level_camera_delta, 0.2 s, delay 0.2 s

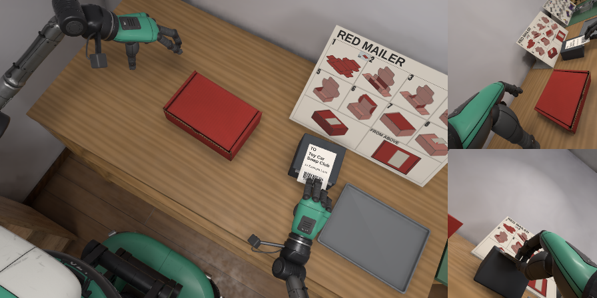R 239 879 222, 34 46 82, 17 -89 43, 0, tips 15 42 124, 23 53 125, 6 54 126, -10 40 62, -21 40 56. L -153 714 493, 13 99 5, -93 14 -35, 96, tips 15 12 123, 24 -106 124, 6 -106 125, -10 -40 66, -21 -39 60. Base. Camera 960, 1 94 34, 100 -2 0

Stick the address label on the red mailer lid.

R495474485499500500500t502514495i499493497m499490495r500501495l500501497 L500500500t500500500i500500500m500500500r500500500l500500500 B500500500
